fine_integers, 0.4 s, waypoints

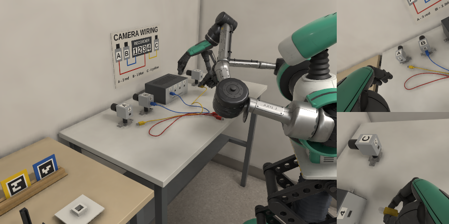R 509 -539 75, 71 3 -70, -35 -85 -39, 2, tips 16 34 125, 16 57 125, 7 45 63, -10 43 56, -22 42 51. L 490 -82 296, 0 0 -100, -100 0 0, 96, tips 15 12 123, 21 -106 124, 4 -106 125, -13 -107 122, -28 -104 102. Base. Camera 361 958 612, 20 -88 -43, -97 -23 0
50920,-53910,7507,-26003,7149,-10754,242,1624,3356,12458,1589,5721,12530,687,4475,6262,-1041,4273,5595,-2210,4170,5071,49023,-8213,29593,-22219,22206,9,9600,1505,1198,12309,2111,-10565,12424,398,-10618,12530,-1255,-10691,12154,-2813,-10436,10223,0,0,0

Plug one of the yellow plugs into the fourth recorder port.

52638,-53191,7204,-21113,7962,-9974,0,1773,5055,11907,1889,4070,11879,684,4473,6237,-1073,4310,5652,-2172,4170,5060,49072,-8141,29566,-22225,22208,7,9600,1504,1197,12309,2111,-10565,12424,398,-10618,12530,-1255,-10690,12154,-2813,-10436,10223,12,13,0
